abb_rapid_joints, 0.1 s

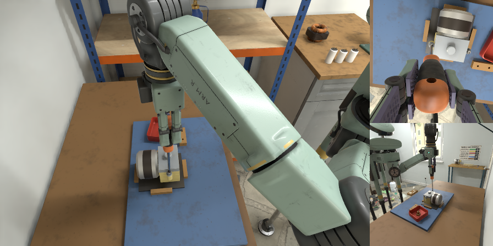R joints -39 113 63 93 64 113 114, 667 -97 252, 0 0 -100, 3 -100 0, 31. Torso joints 618. Camera 710 239 632, -16 -67 -73, -97 23 0
MoveAbsJ [-39.1,112.7,63.2,92.6,64.1,113.5,114.0], vmax, fine, tool0;
g_MoveTo 31.1;
Set_torso [617.9];

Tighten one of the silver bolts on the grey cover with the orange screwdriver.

MoveAbsJ [-38.6,111.5,62.5,92.5,64.9,114.7,136.7], vmax, fine, tool0;
g_MoveTo 20.0;
